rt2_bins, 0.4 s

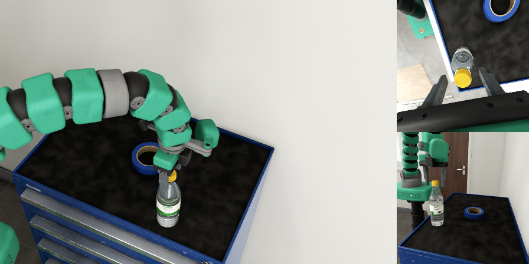R 442 418 1166, 0 0 -100, 0 100 0, 65. Camera 730 -256 2141, -21 64 -74, 91 40 8

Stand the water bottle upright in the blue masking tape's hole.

0 128 128 128 128 129 128 202
